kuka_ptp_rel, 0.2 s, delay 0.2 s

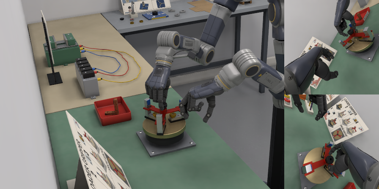R joints -18 37 -23 81 20 -78 -7, 496 112 1008, 0 0 -100, 64 77 0, 20, tips 8 22 124, 23 70 125, 6 45 70, -10 41 62, -21 41 56. L joints 82 11 -52 120 39 -85 -43, 430 297 1041, 25 6 -97, -89 42 -20, 46, tips 15 -16 125, 24 -77 125, 6 -77 125, -10 -40 66, -21 -39 59. Torso joints 704. Base. Camera 785 1346 1673, -15 -88 -44, -97 21 -8

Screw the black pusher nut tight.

R: GRIP(0.0)
R: SET_thumb({thumb_x 6.9, thumb_y 7.8, thumb_z -1.1})
R: SET_index({index_x -5.0, index_y -7.1, index_z -2.1})
L: GRIP(46.9)
